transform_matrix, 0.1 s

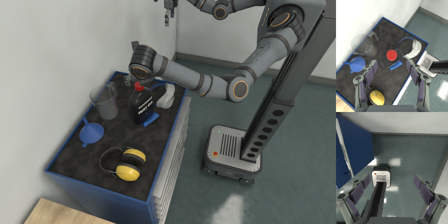R 641 -215 1141, 0 0 -100, 0 -100 0, 106. L 565 461 1247, 33 -47 -82, -82 -58 0, 76. Camera 284 1013 1789, 18 -61 -77, -96 -29 0
right matrix: 1.000 -0.001 -0.002 0.641 -0.001 -1.000 -0.001 -0.215 -0.002 0.001 -1.000 1.141; gripper: 0.106
left matrix: 0.474 -0.817 0.328 0.565 -0.669 -0.577 -0.469 0.461 0.572 0.003 -0.820 1.247; gripper: 0.076

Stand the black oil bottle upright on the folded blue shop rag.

done
